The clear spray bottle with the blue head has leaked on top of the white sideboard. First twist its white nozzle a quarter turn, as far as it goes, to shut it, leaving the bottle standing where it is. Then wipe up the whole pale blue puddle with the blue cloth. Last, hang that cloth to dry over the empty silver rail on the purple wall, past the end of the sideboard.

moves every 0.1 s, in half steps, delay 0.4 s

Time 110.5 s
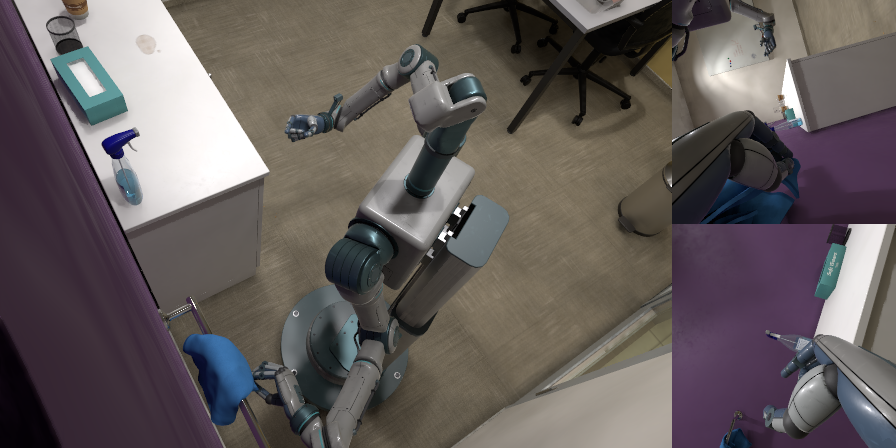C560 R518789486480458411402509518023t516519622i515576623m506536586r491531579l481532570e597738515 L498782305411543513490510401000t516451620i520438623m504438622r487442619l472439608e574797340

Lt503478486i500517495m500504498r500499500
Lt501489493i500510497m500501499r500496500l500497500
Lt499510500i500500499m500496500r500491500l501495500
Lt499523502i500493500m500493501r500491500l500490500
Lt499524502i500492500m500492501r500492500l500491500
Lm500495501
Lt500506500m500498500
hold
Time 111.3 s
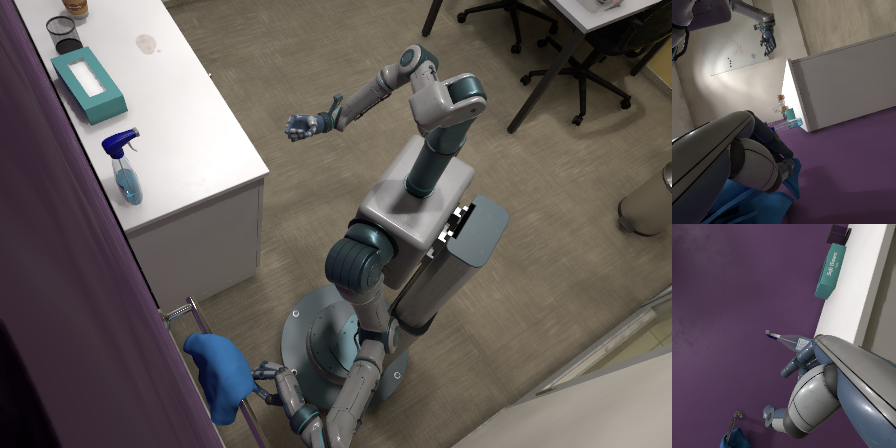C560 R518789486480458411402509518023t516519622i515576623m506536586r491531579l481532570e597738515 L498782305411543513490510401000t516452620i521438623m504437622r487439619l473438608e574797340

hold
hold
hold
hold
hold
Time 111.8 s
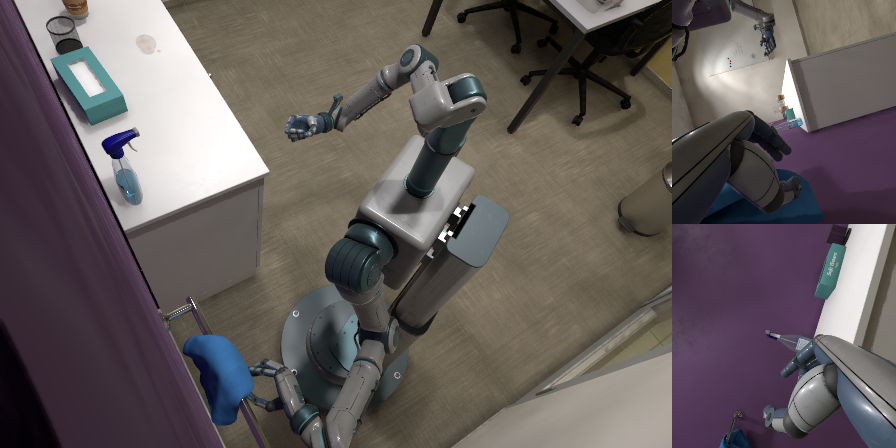C560 R518789486480458411402509518023t516519622i515576623m506536586r491531579l481532570e597738515 L498782305411543513490510401031t515476622i521430623m504429623r487430620l473428608e574797340

hold
hold
hold
hold
hold
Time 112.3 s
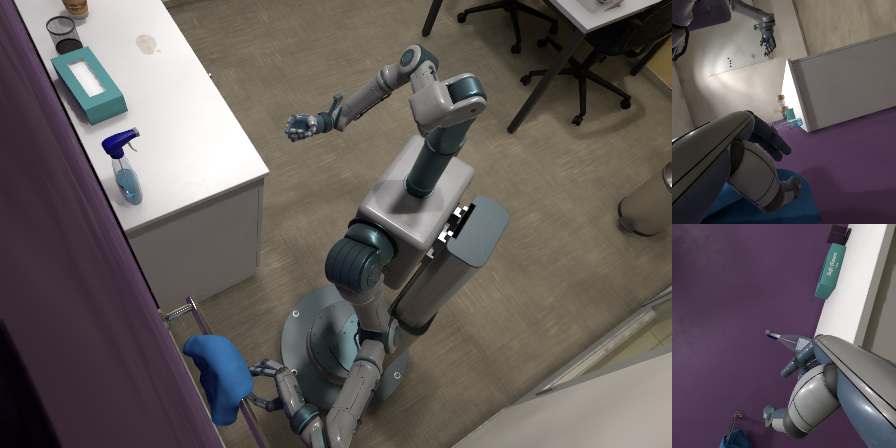C560 R518789486480458411402509518023t516519622i515576623m506536586r491531579l481532570e597738515 L498782305411543513490510401031t515475622i521430623m504429623r487430620l473428608e574797340

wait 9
Le524486492
Le547474486
L502500499e553468484
Le551464482
Le553458481
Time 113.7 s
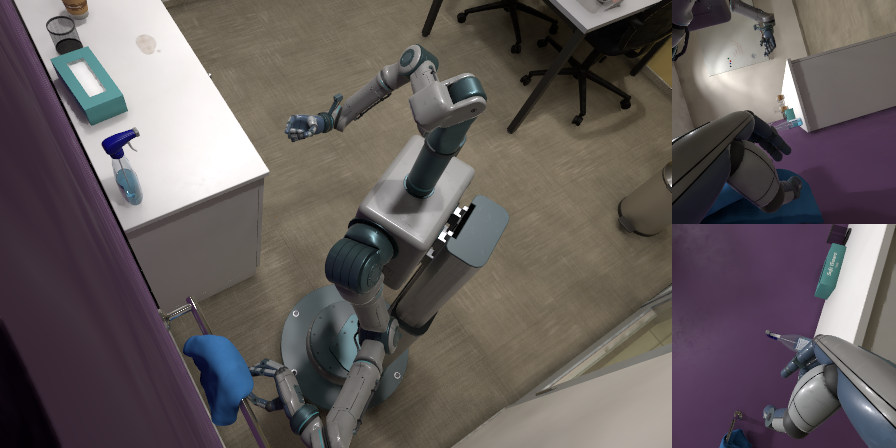C560 R518789486480458411402509518023t516519622i515576623m506536586r491531579l481532570e597738515 L498782305411543513490510401031t515475622i521430623m504429623r487430620l473428608e574797340

Le552452479
L500498497e549448479
Le548444477
L503500500e543446481
L510500507500502500500
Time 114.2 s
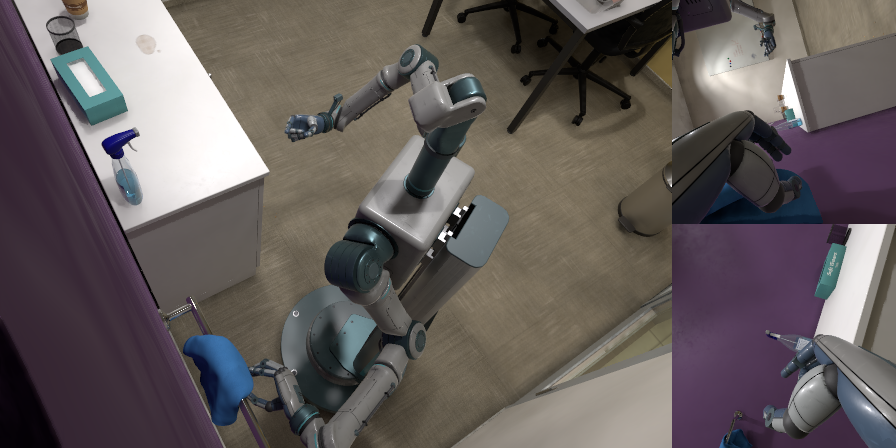C560 R518789486480458411402509518023t516519622i515576623m506536586r491531579l481532570e597738515 L498782305411543513490510401031t515475622i521430623m504429622r487430620l473428608e587788335

L520500517502506499500
L528502531502510496500
L529506543500514493500
L522510551500518493500
L514512552502518493500e518476501
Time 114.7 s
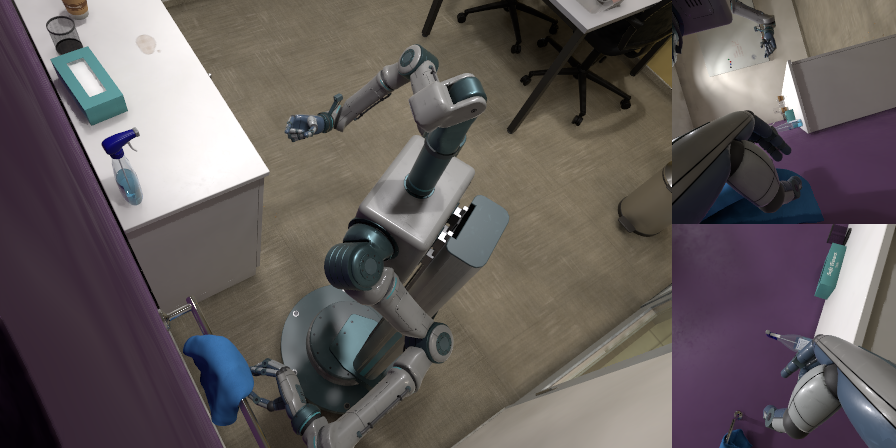C560 R518789486480458411402509518023t516519622i515576623m506536586r491531579l481532570e597738515 L500782306411543514489510401031t515475622i521430623m504429623r487430620l473428608e598775330

L508510544502516493500e520466493
L507508530501512494500e512476493
L505504516e505490496
hold
hold
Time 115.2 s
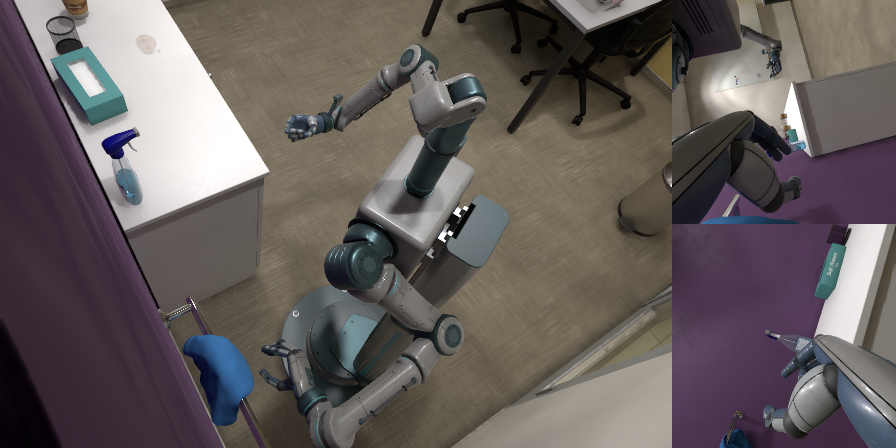C560 R518789486480458411402509518023t516519622i515576623m506536586r491531579l481532570e597738515 L506784318417548527476512404031t515475622i521430623m504429622r487430620l473428608e603770334

hold
hold
hold
hold
hold
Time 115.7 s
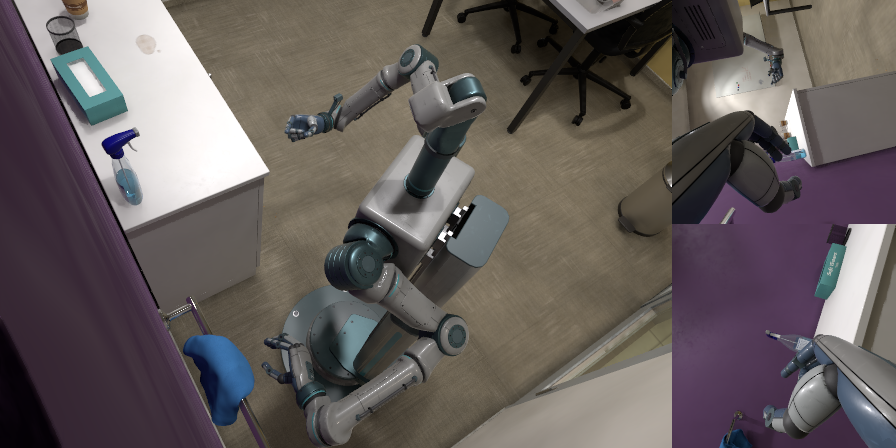C560 R518789486480458411402509518023t516519622i515576623m506536586r491531579l481532570e597738515 L507785322419550530473513405031t515475622i521430623m504429622r487430620l473428608e605767333

hold
hold
hold
hold
hold
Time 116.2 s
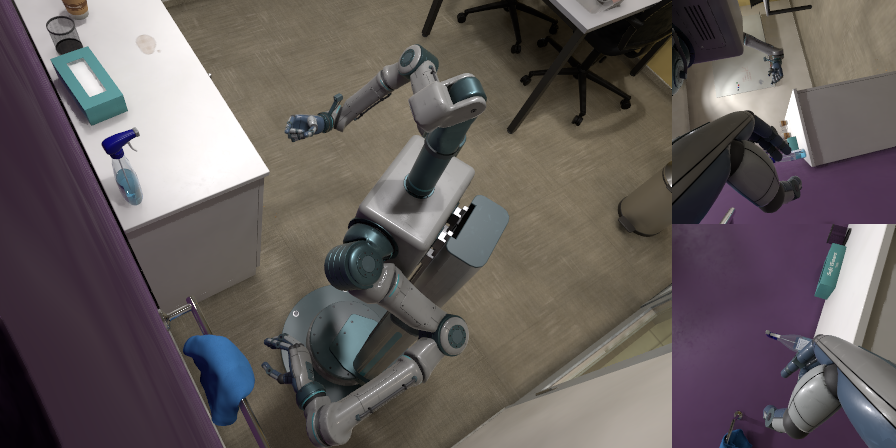C560 R518789486480458411402509518023t516519622i515576623m506536586r491531579l481532570e597738515 L507785322419550530473513405031t515475622i521430623m504429623r487430620l473428608e605767333

hold
hold
hold
hold
hold
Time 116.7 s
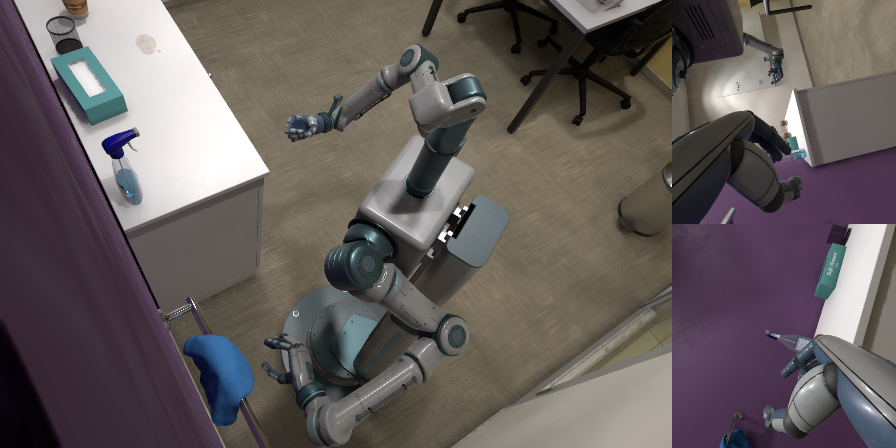C560 R518789486480458411402509518023t516519622i515576623m506536586r491531579l481532570e597738515 L507785322419550530473513405031t515475622i521430623m504429623r487430620l473428608e605767333

hold
hold
hold
hold
hold
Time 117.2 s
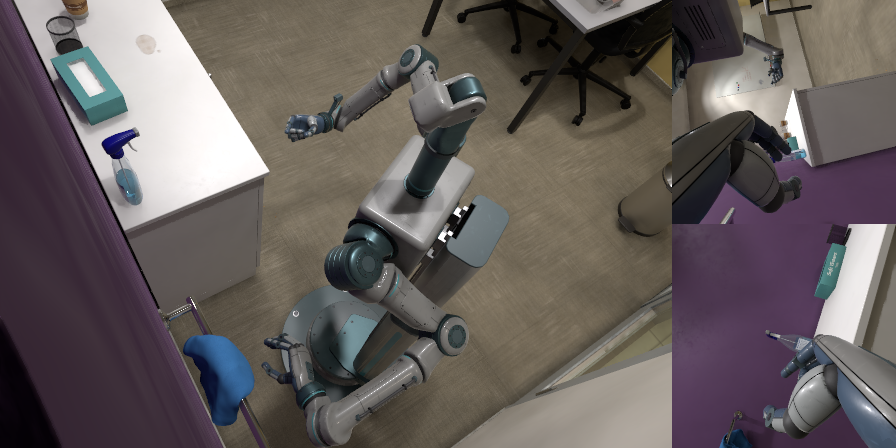C560 R518789486480458411402509518023t516519622i515576623m506536586r491531579l481532570e597738515 L507785322419550530473513405031t515475622i521430623m504429623r487430620l473428608e605767333

done
